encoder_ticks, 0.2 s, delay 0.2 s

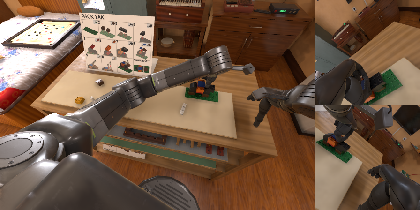R joints 99 47 -100 115 -123 63 -116, 502 -139 110, 0 0 -100, 97 24 0, 96, tips 15 -12 123, 21 106 124, 4 106 125, -13 107 122, -28 104 102. L joints 65 13 -57 88 22 -98 65, 582 53 86, 0 0 -100, -97 -24 0, 0, tips 17 -42 105, 19 -52 108, 7 -45 63, -10 -43 56, -22 -42 51. Torso joints 253. Base. Head 28 50. Camera 99 35 532, 51 30 -81, 47 -88 -4
3176,2580,907,3356,646,2763,731,96,15,-12,123,21,106,124,4,106,125,-13,107,122,-28,104,102,2785,2197,1404,3050,2300,930,2782,0,17,-42,105,19,-52,108,7,-45,63,-10,-43,56,-22,-42,51,253,0,0,2048,2365,2616

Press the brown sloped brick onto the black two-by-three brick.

3175,2580,907,3357,645,2763,732,96,15,-12,123,21,106,124,4,106,125,-13,107,122,-28,104,102,2814,2190,1422,3055,2317,896,2769,0,19,-49,101,21,-45,103,7,-45,63,-10,-43,56,-21,-42,51,253,0,0,2048,2365,2616
